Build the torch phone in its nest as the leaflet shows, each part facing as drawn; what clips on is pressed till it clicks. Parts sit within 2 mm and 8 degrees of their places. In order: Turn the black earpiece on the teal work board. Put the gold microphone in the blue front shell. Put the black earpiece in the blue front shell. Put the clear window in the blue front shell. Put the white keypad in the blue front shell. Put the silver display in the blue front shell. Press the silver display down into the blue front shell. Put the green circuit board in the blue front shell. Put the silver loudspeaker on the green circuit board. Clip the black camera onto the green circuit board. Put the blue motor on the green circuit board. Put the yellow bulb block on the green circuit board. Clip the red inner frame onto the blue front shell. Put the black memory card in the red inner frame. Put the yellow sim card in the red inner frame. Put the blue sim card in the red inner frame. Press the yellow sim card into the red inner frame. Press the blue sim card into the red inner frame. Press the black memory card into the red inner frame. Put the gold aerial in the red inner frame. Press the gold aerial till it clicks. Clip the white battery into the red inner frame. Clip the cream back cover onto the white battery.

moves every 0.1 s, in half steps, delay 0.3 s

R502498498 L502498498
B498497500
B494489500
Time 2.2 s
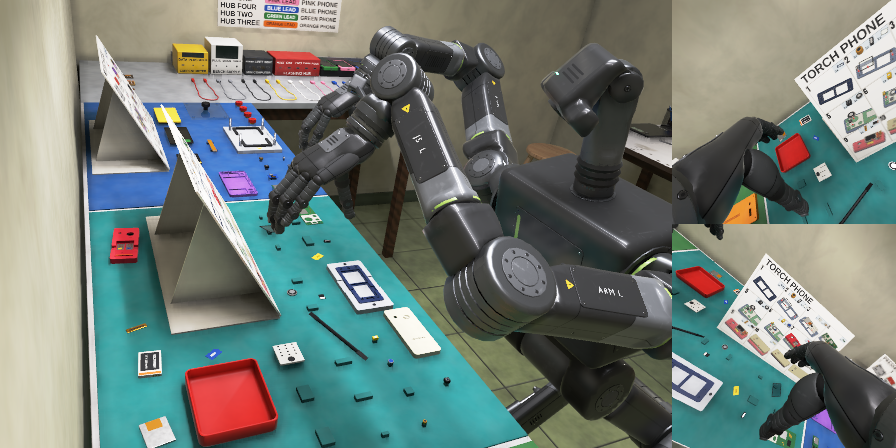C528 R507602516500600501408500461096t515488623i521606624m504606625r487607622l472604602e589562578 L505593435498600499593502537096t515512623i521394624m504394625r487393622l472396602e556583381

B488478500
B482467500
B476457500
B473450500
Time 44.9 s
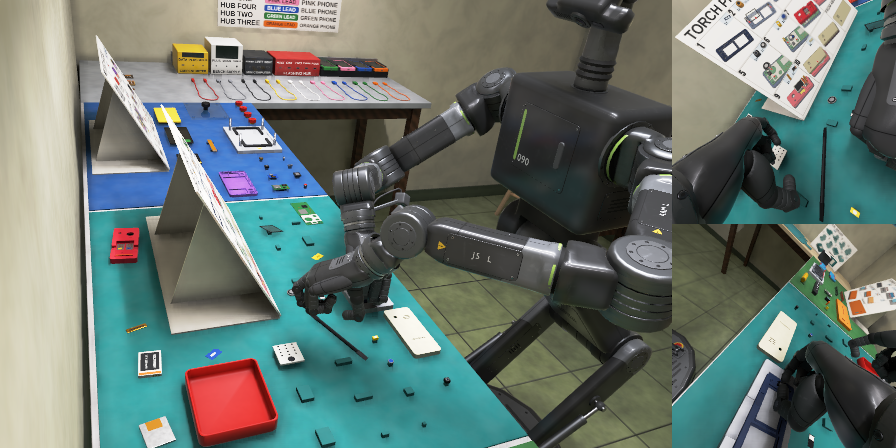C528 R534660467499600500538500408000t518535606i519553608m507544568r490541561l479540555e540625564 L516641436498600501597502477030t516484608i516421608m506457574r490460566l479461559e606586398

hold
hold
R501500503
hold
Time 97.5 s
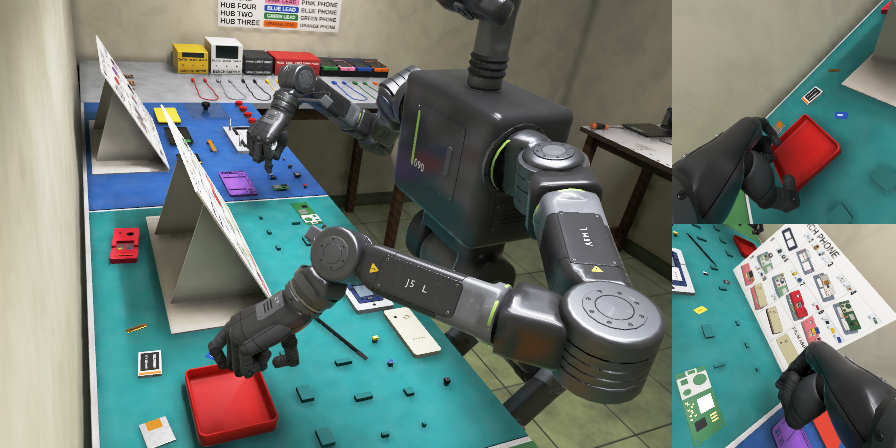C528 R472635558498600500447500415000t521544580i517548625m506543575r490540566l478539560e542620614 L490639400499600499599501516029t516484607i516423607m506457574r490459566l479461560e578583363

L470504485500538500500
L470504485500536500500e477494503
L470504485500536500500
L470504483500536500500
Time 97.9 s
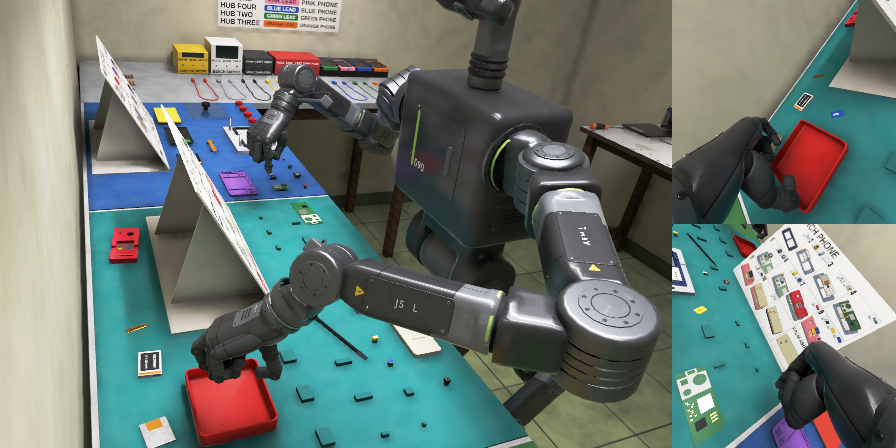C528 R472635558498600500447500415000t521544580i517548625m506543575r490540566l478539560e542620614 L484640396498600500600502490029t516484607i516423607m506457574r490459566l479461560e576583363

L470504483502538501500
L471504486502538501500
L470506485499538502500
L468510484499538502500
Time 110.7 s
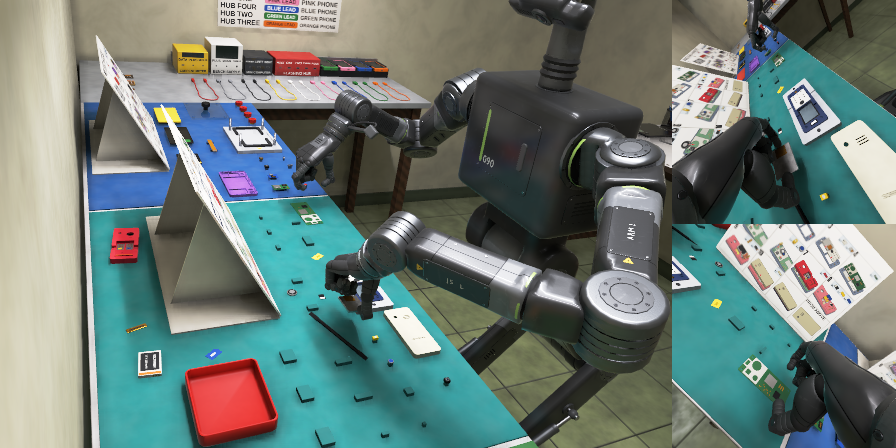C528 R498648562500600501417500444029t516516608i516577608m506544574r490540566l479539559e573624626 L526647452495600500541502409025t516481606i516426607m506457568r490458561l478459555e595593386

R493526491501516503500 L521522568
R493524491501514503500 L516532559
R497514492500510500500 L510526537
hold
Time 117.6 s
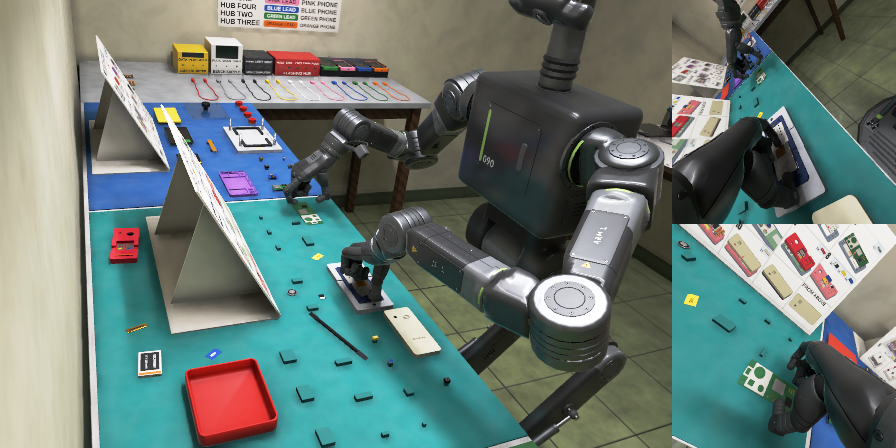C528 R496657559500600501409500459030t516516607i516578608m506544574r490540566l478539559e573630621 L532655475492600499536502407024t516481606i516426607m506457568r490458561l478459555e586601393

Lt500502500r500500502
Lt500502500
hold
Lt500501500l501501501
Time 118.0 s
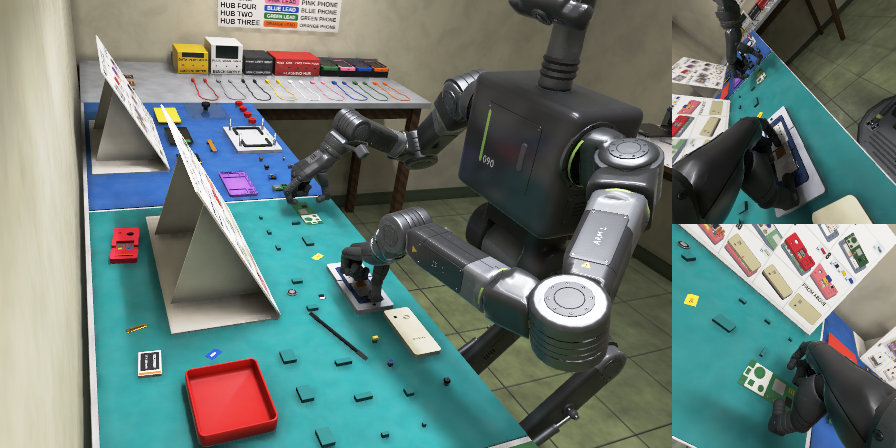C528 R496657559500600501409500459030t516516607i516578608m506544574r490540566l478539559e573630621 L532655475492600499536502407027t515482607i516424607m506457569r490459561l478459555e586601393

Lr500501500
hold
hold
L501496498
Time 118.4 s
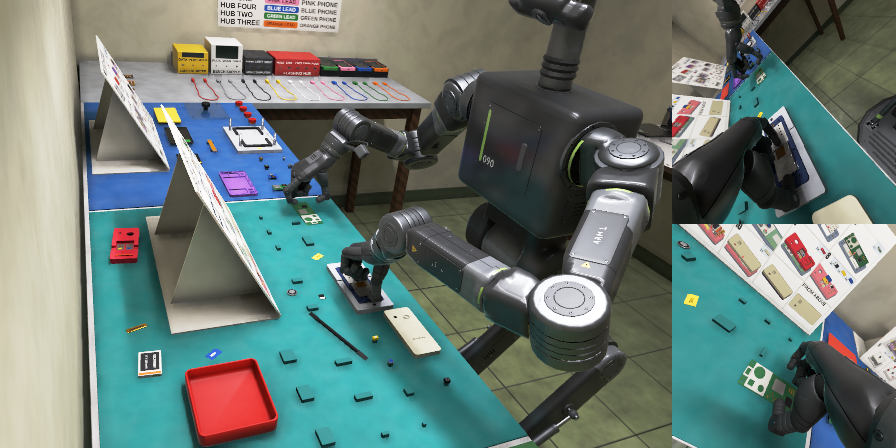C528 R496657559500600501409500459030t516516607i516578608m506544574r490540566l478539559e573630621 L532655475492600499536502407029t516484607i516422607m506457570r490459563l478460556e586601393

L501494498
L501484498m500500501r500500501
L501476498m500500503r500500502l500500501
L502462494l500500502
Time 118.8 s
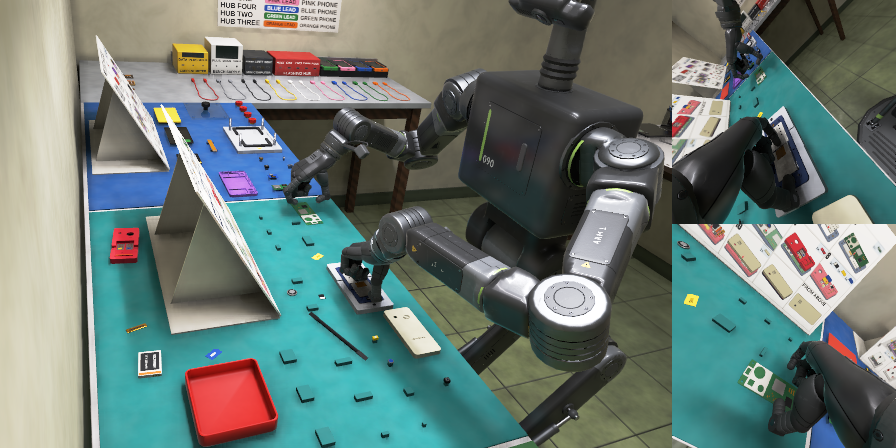C528 R496657559500600501409500459030t516516607i516578608m506544574r490540566l478539559e573630621 L532655475492600499536501407029t516484607i516422607m506457570r490459563l479460557e586601393

L505450489m500500503r500500502
L504458491
L502478494r500500501
Ll501501501
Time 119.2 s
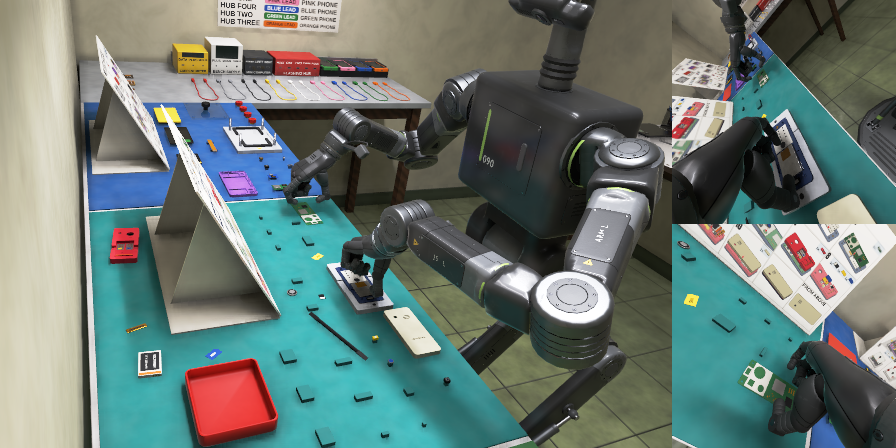C528 R496657559500600501409500459030t516516607i516578608m506544574r490540566l478539559e573630621 L533651475492600499536502407029t516484607i516422607m506457573r490459564l478460558e586599393

hold
hold
Lt501500500i499499501
Lt519490504i499487506m499499510r500501503
Lt542471500i502464506m498483538r500499521l500500509
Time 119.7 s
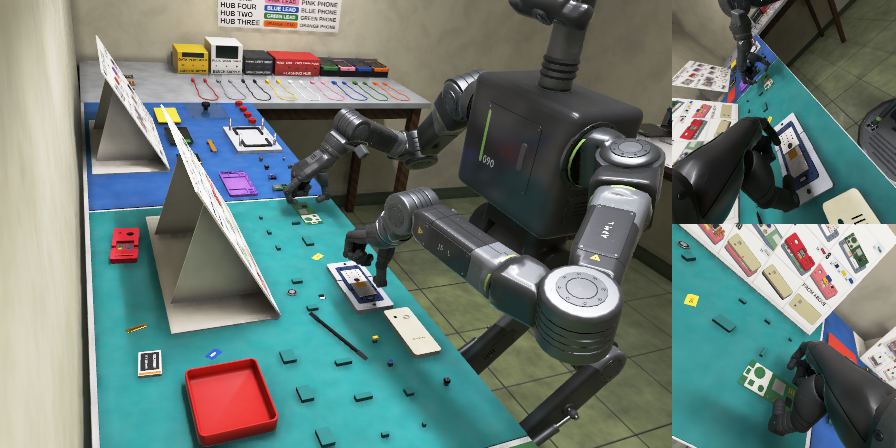C528 R496657559500600501409500459030t516516607i516578608m506544574r490540566l478539559e573630621 L533645473492600499536502407029t516484607i516422607m506457574r490460566l479461560e586596391

Lt551451488i505450499m497436550r496468551l495488534
Lt536437473i508453488m499401525r492415542l485451543
Lt505438465i508472486m500407490r493398509l480424521
Lt486456474i507488490l482432496
Lt489480487i503496496m501489492r500478488l492469489
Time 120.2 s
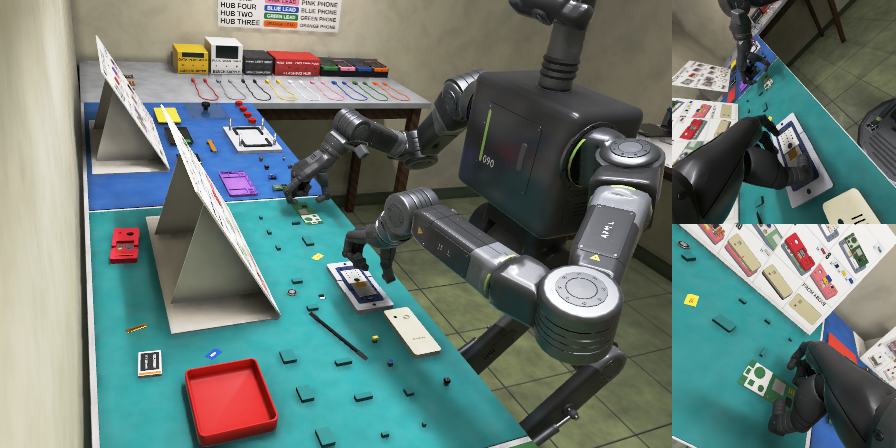C528 R496657559500600501409500459030t516516607i516578608m506544574r490540566l478539559e573630621 L533645474492600499536502407030t555460609i517388614m504441613r490459590l480462572e586596391

Lt493498502i497513512m500513510r501501501l499492494
Lt495517511i491543526m499557521r502532517l502510506
Lt485531514i491577525m500593494r505578505l509543510
Lt473543506i496576512m502587461r506590472l517571487
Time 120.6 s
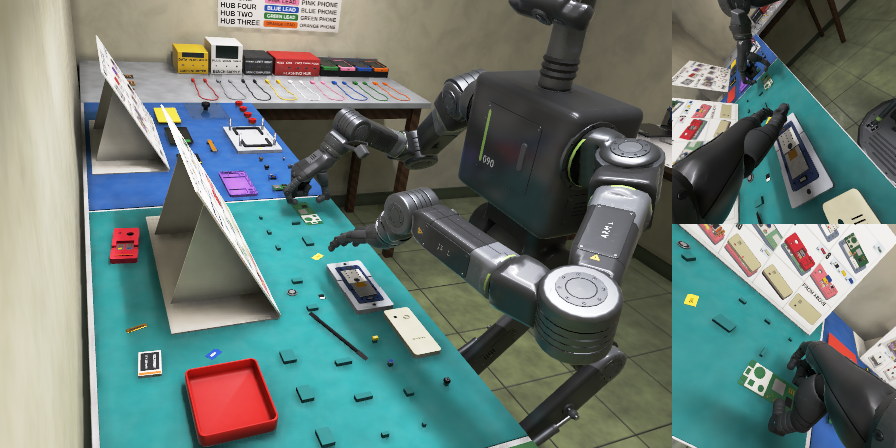C528 R496657559500600501409500459030t516516607i516578608m506544574r490540566l478539559e573630621 L533645474492600499536502407028t561399574i526360600m504350605r483359602l458386593e586596391

Lt468543495i500549501m503550454r505565449l516562463
Lt478527492i502524496r503524456l514531458
Lt487516497i500507498m500503492r501504481l507505478
Lt495503497i500505499m500501494r500500494l501500493
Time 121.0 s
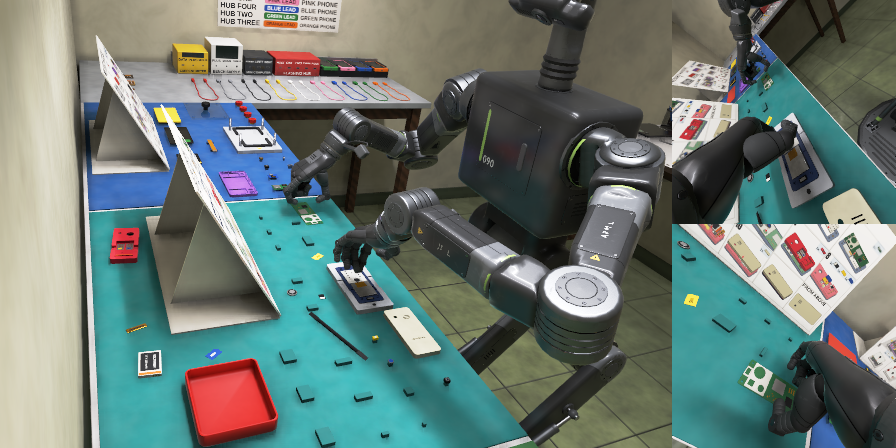C528 R496657559500600501409500459030t516516607i516578608m506544574r490540566l478539559e573630621 L533645474492600499536502407000t550419588i516415628m503427619r486416619l463413603e586596391

Lt497502498m500500495r500500498l500500497
L500504500501500498500t499502498
L500508500502500494500
L499512502503500493500
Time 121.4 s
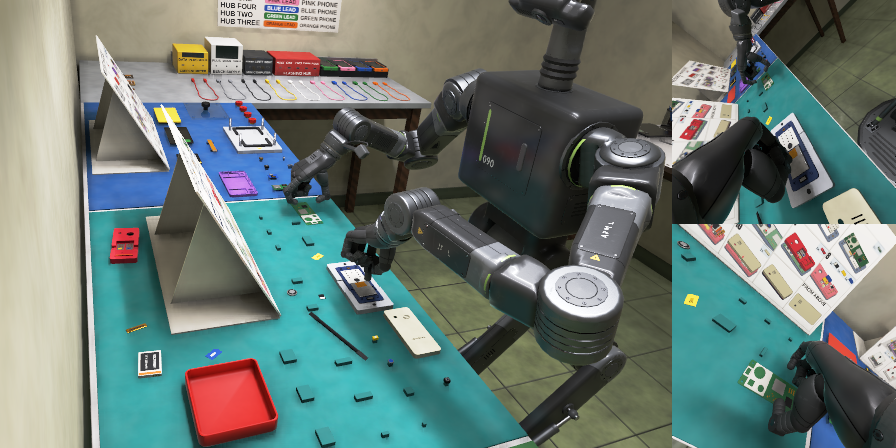C528 R496657559500600501409500459030t516516607i516578608m506544574r490540566l478539559e573630621 L533645474492600499536502407000t522454582i517451625m506457578r490460567l478461562e586596391

L499512502503498493500
L497512501504498495500
L498510499504500495500
L498508499502500496500
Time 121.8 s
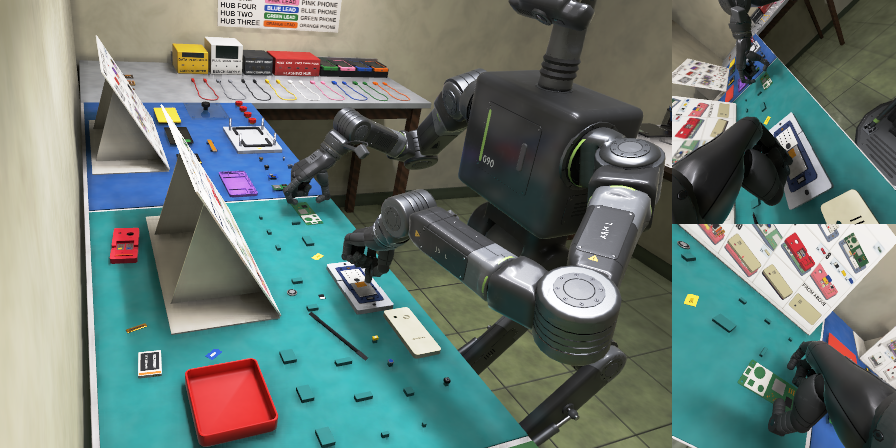C528 R496657559500600501409500459030t516516607i516578608m506544574r490540566l478539559e573630621 L533647474495600500536502407000t521456580i517453624m506457575r490460566l477461560e586597392

Le496494500
L501502498501500498500
L501500498
hold
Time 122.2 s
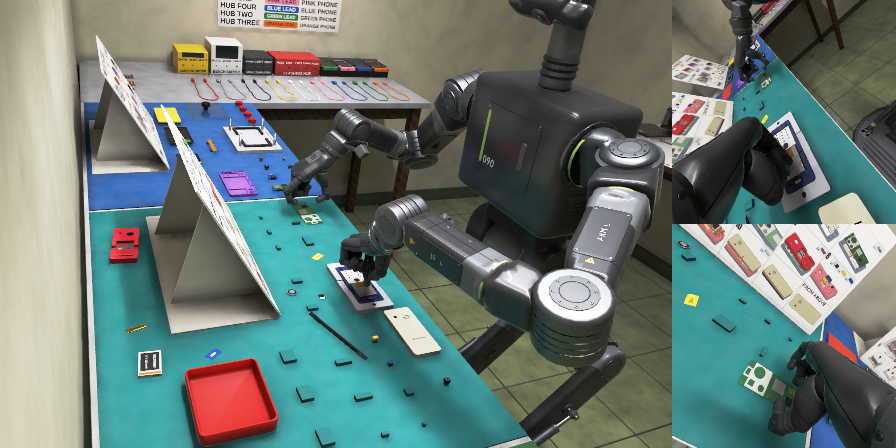C528 R496657559500600501409500459030t516516607i516578608m506544574r490540566l478539559e573630621 L533649474499600502537502407000t521456580i517453624m506457575r490460566l478461560e585598393

L501502498
hold
L501502498
hold
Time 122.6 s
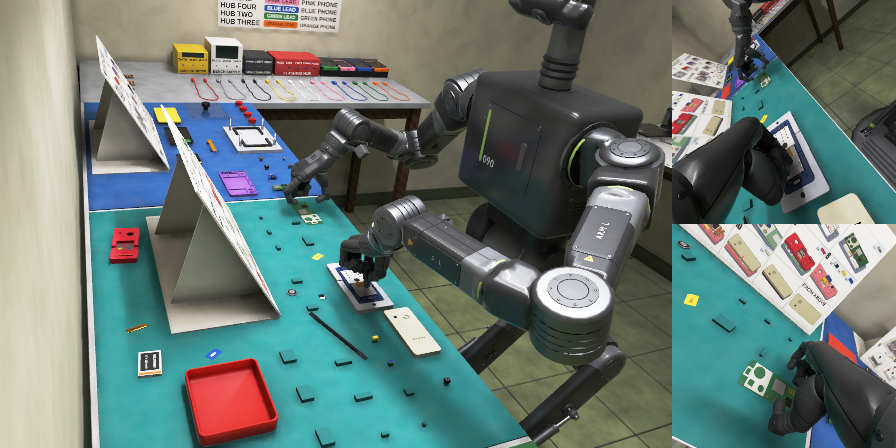C528 R496657559500600501409500459030t516516607i516578608m506544574r490540566l478539559e573629621 L533650474500600502537502407000t521456580i517453624m506457575r490460566l478461560e585598393

L501502498
hold
L501498498
hold
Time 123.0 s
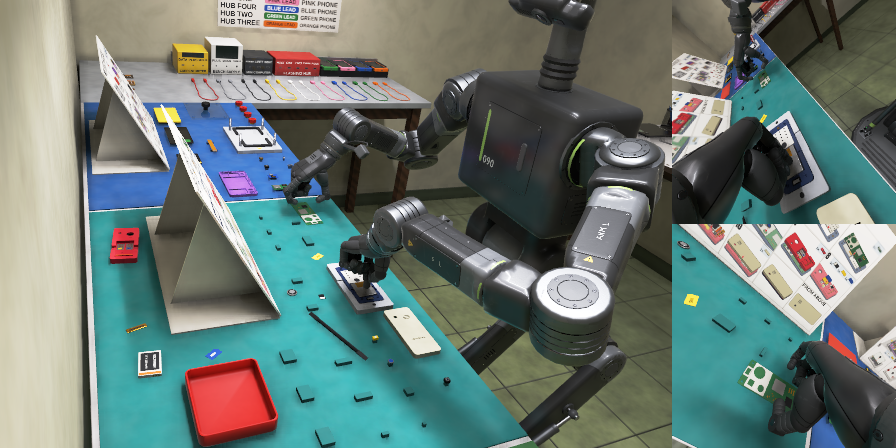C528 R496657559500600501409500459030t516516607i516578608m506544574r490540566l478539559e573629621 L533650474500600502537502407000t521456580i517453624m506457575r490460566l478461560e585598393

hold
hold
hold
hold
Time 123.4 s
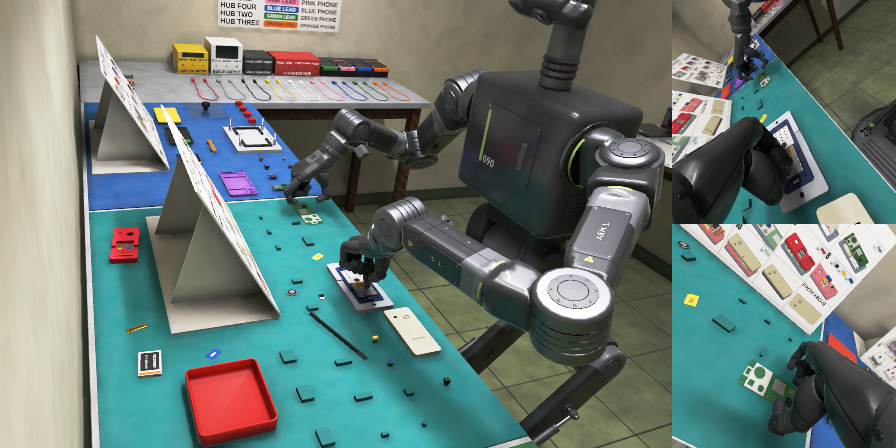C528 R496657559500600501409500459030t516516607i516578608m506544574r490540566l478539559e573629621 L533650474500600502537502407000t521456580i517454624m506457575r490460566l478461560e585598393

hold
L500500500
hold
L501502498
L501502498
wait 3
Li499497501
L502500501
Li499496501
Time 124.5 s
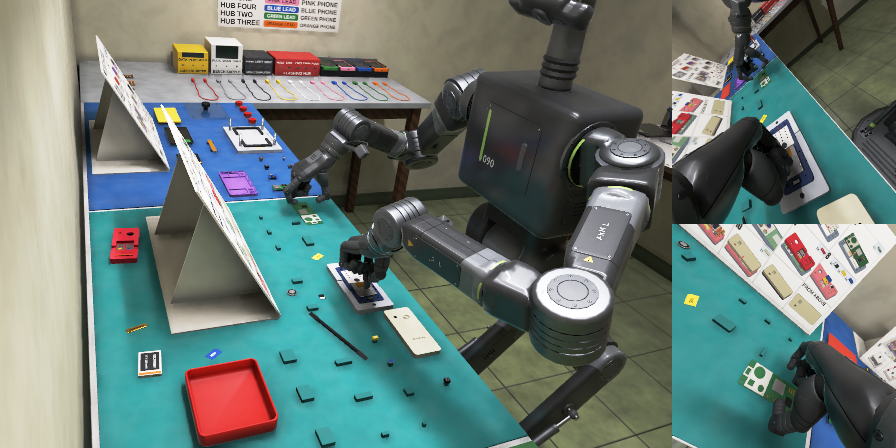C528 R496657559500600501409500459030t516516607i516578608m506544574r490540566l478539559e573629621 L533650474499600502537502407000t521456580i517454624m506457575r490460566l478461560e585598393

hold
L500502500
Li499495501
L500500500
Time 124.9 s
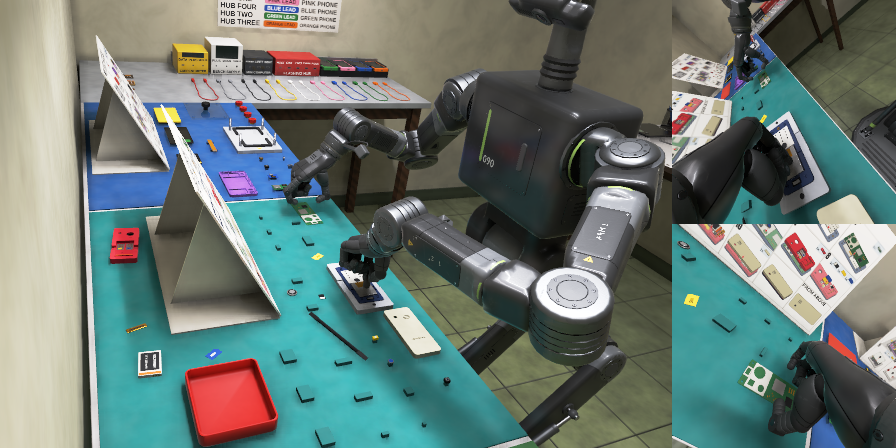C528 R496657559500600501409500459030t516516607i516578608m506544574r490540566l478539559e573629621 L533650475499600502537502407000t521456580i517453624m506457575r490460566l478461560e585598393

Li499495502
hold
Li499495502
hold
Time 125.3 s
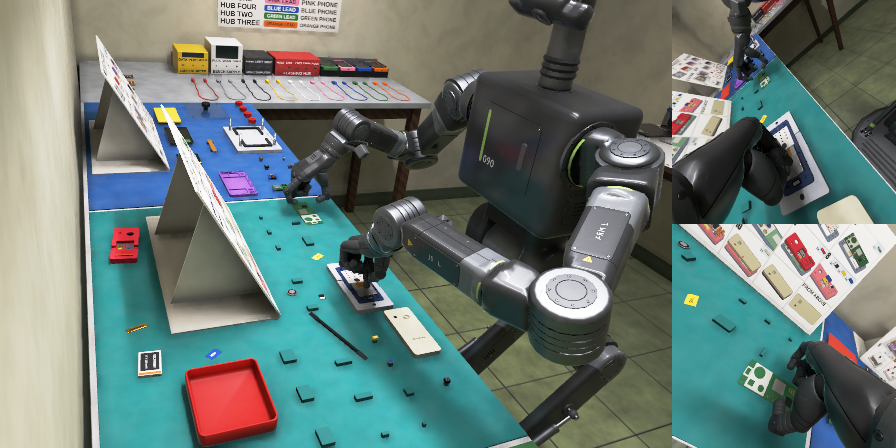C528 R496657559500600501409500459030t516516607i516578608m506544574r490540566l478539559e573629621 L533650475499600502537502407000t521456580i517454624m506457575r490460566l478461560e585598393

hold
hold
hold
hold
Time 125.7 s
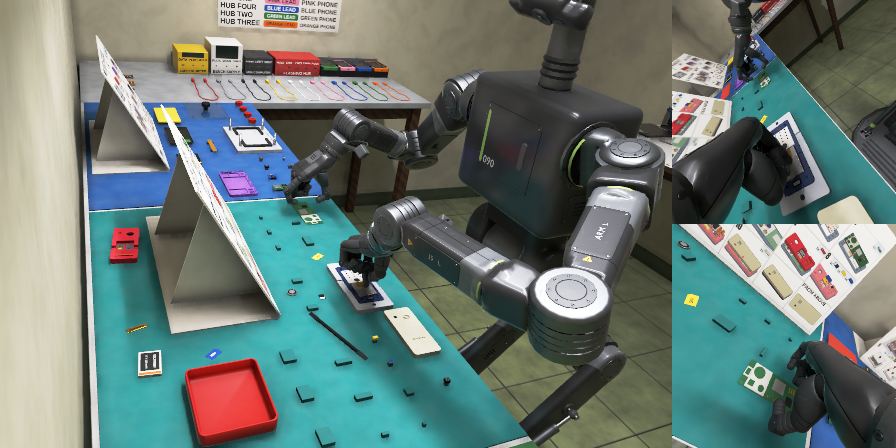C528 R496657559500600501409500459030t516516607i516578608m506544574r490540566l478539559e573629621 L533650475499600502537502407000t521456580i517451625m506457575r490460566l478461560e585598393

hold
hold
L501500498i500497501
hold
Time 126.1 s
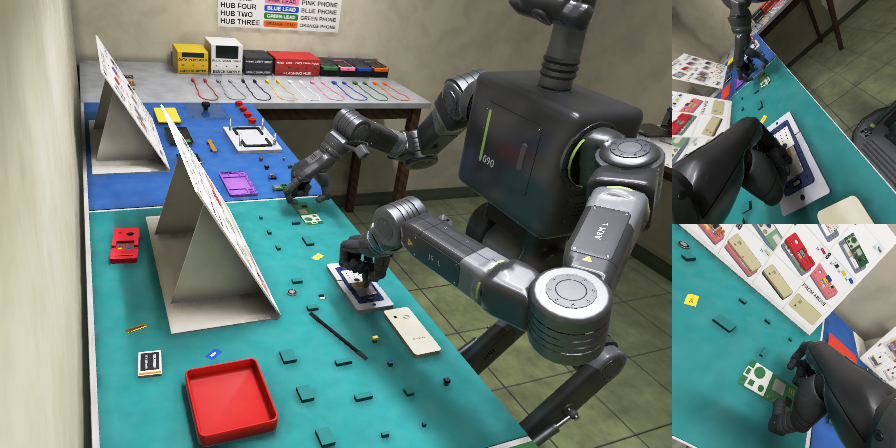C528 R496657559500600501409500459030t516516607i516578608m506544574r490540566l478539559e573629621 L533650475499600502537502407000t521456580i517451625m506457575r490460566l478461560e585598393

L499500497
Li499498500
Li499499500
L499500497
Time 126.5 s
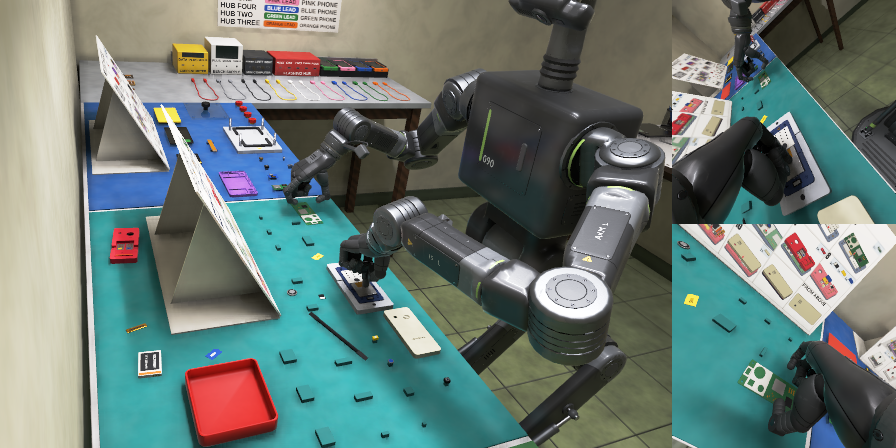C528 R496657559500600501409500459030t516516607i516578608m506544574r490540566l478539559e573629621 L533650475499600502537502407000t521456580i517451625m506457575r490460566l478461560e585598393

Li500501500
hold
Li500502499
Li500499500
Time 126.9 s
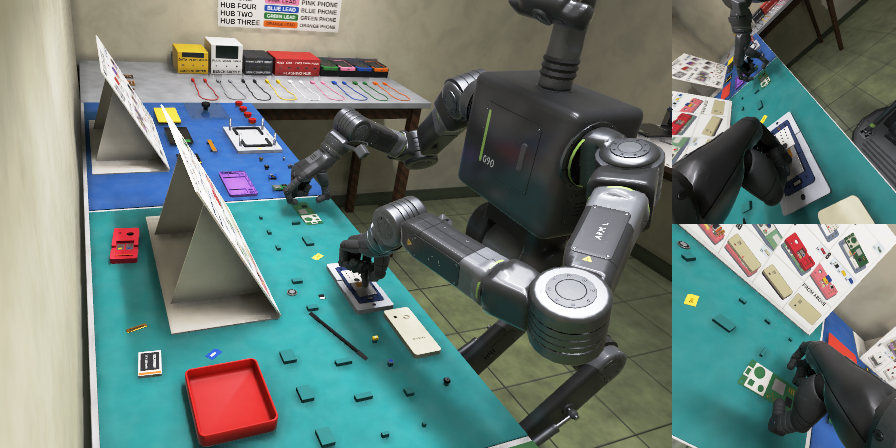C528 R496657559500600501409500459030t516516607i516578608m506544574r490540566l478539559e573629621 L533650475500600502537502407000t521456580i517451625m506457575r490460566l478461560e584598393

Li500499500
L501500498i499496501
Li499496502
Li499496502
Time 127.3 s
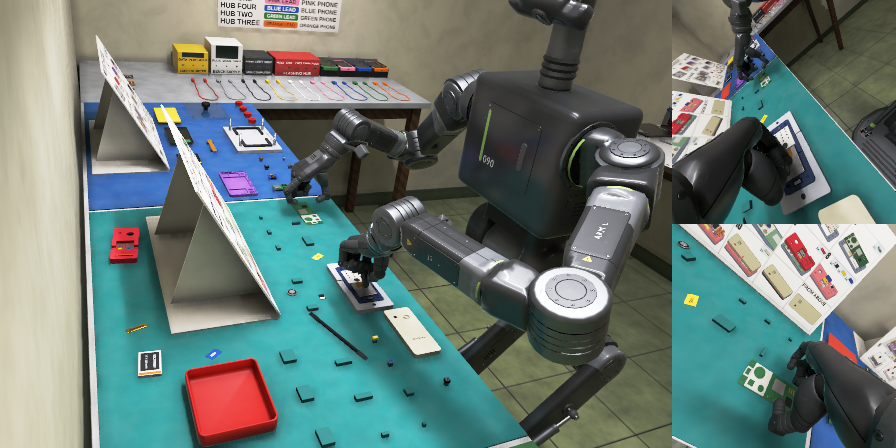C528 R496657559500600501409500459030t516516607i516578608m506544574r490540566l478539559e573629621 L532650475500600502537502407000t521456580i517453624m506457575r490460566l478461560e584598393

Li500500501
Li500499500
Li500502499
Li500502500
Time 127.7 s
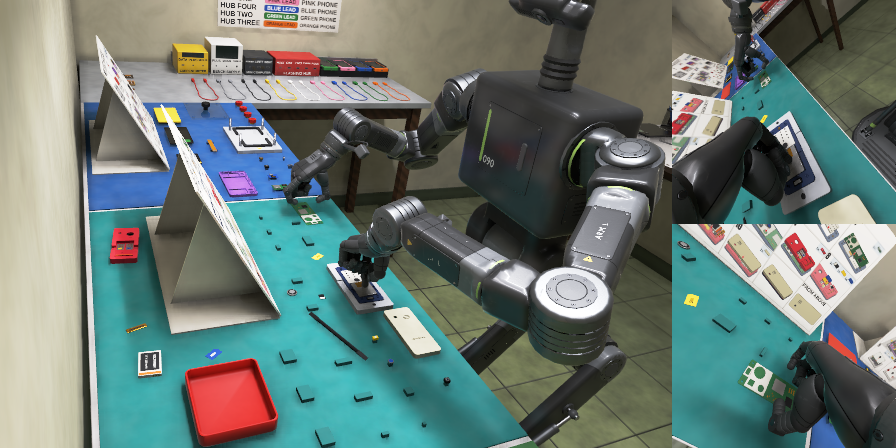C528 R496657559500600501409500459030t516516607i516578608m506544574r490540566l478539559e573629621 L532650475500600502537502407000t521456580i517450625m506457575r490460566l478461560e585598393

hold
Li500502500
hold
Li500499500
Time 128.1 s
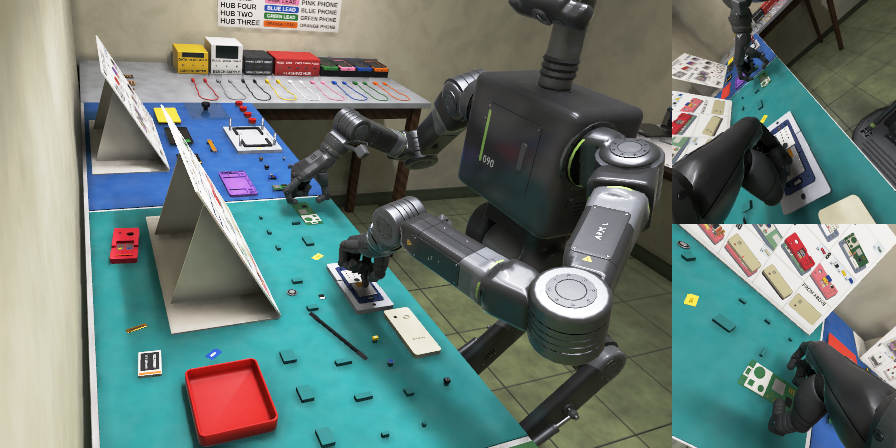C528 R496657559500600501409500459030t516516607i516578608m506544574r490540566l478539559e573629621 L532650475500600502537502407000t521456580i517452625m506457575r490460566l478461560e585598393

Li500499500
Li500501500
Li500500501
hold
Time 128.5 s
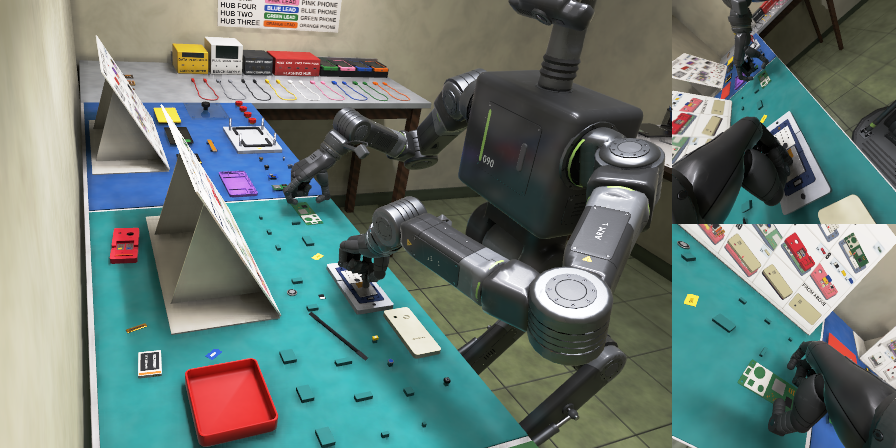C528 R496657559500600501409500459030t516516607i516578608m506544574r490540566l478539559e573629621 L532650475500600502537502407000t521456580i517454624m506457575r490460566l478461560e585598393

Li500498501
hold
hold
Li499498501
hold
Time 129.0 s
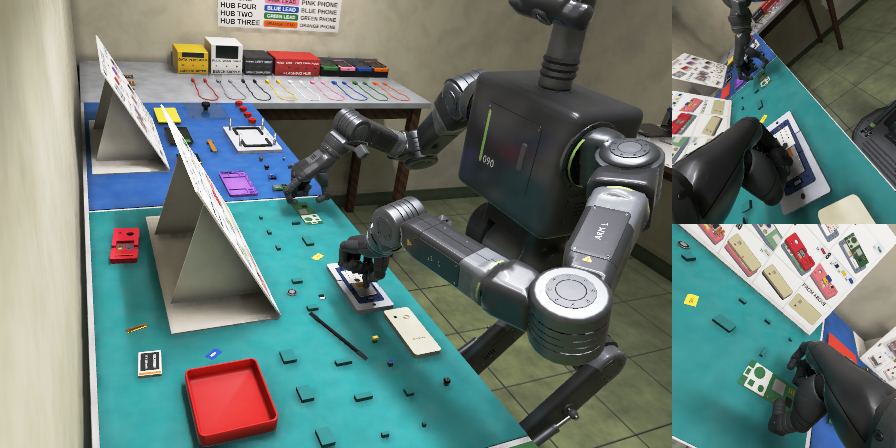C528 R496657559500600501409500459030t516516607i516578608m506544574r490540566l478539559e573629621 L532650475500600502537502407000t521456580i518454624m506457575r490460566l478461560e585598393

hold
hold
hold
hold
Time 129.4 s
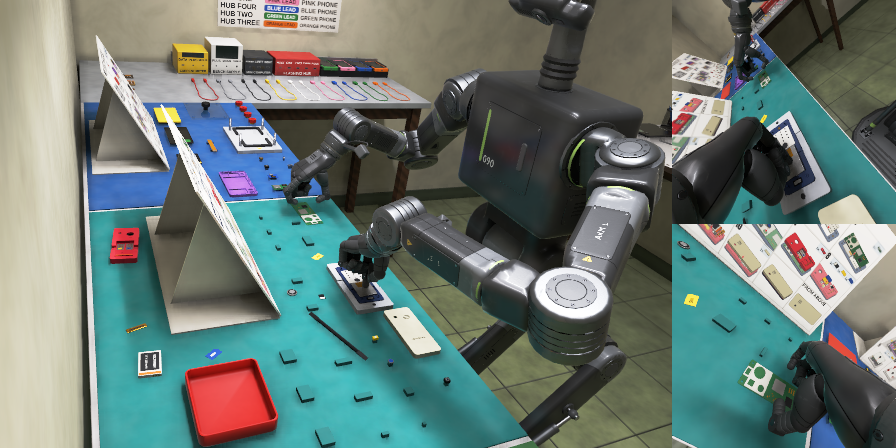C528 R496657559500600501409500459030t516516607i516578608m506544574r490540566l478539559e573629621 L532650475500600502537502407000t521456580i517453624m506457575r490460566l478461560e585598393

L499500497i499498501
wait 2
L499502497
hold
L499500497
L499500497
hold
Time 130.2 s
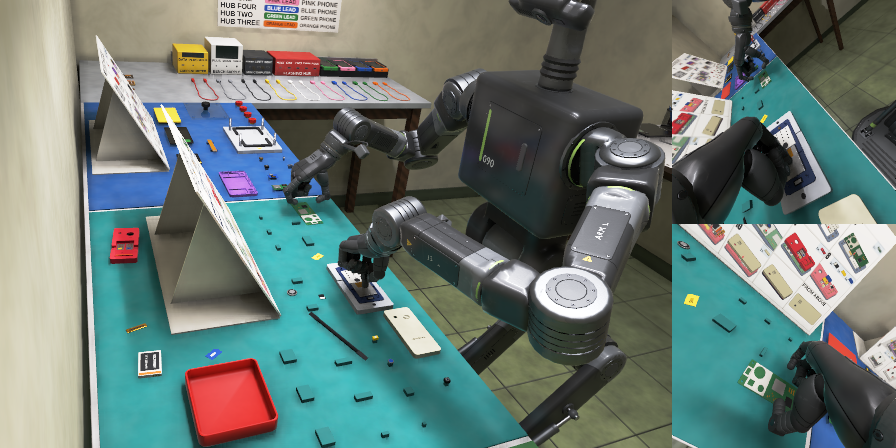C528 R496657559500600501409500459030t516516607i516578608m506544574r490540566l478539559e573629621 L532650475500600502537502407000t521456580i517452624m506457575r490460566l478461560e585598393

hold
hold
hold
hold
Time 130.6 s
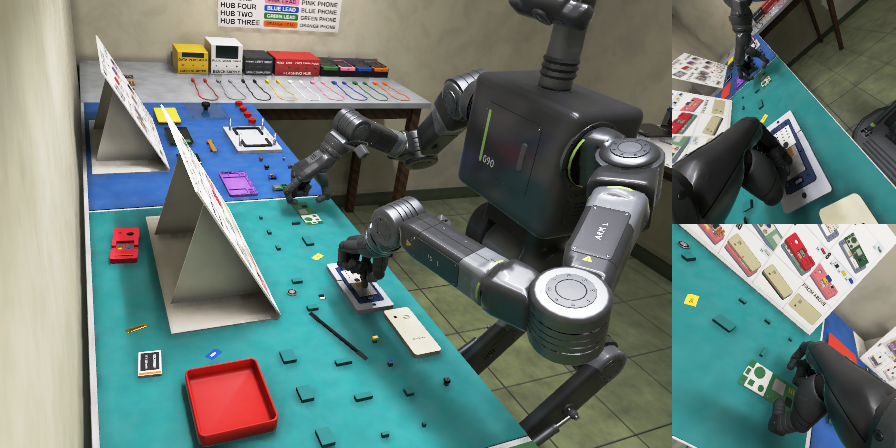C528 R496657559500600501409500459030t516516607i516578608m506544574r490540566l478539559e573629621 L532650474500600502537502407000t521456580i517452625m506457575r490460566l478461560e584598393

Li500499500
hold
hold
Li499497501
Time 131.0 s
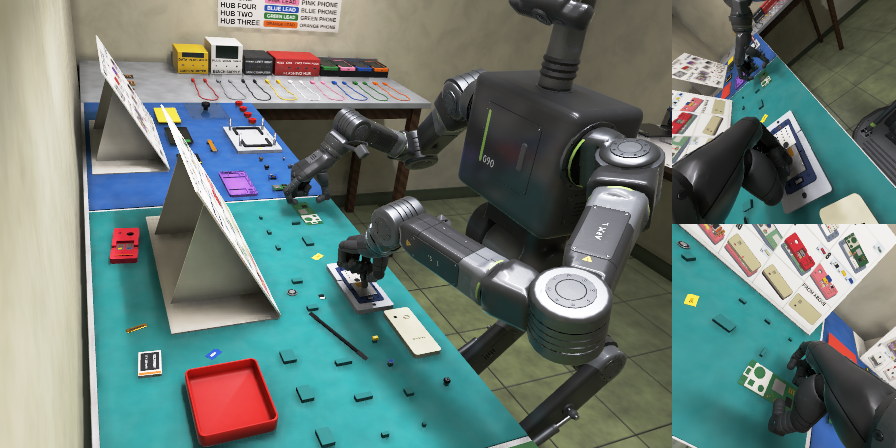C528 R496657559500600501409500459030t516516607i516578608m506544574r490540566l478539559e573629621 L532650474500600502537502407000t521456580i517452625m506457575r490460566l478461560e584598393

Li499496501
L501498498
L501496498i499497501
L506496501i500502499
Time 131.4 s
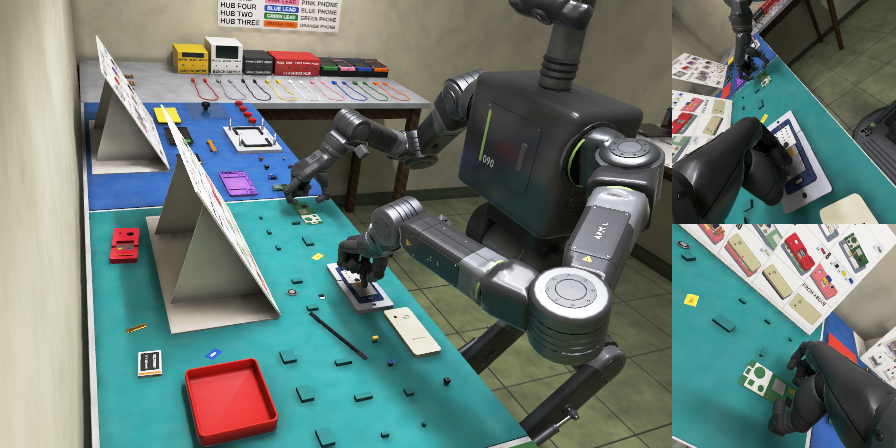C528 R496657559500600501409500459030t516516607i516578608m506544574r490540566l478539559e573629621 L532650474500600502537502407000t521456580i517452624m506457575r490460566l478461560e584598393

L519496506
L528498510i500502500
L534500512i500500501
L527504509i500501500
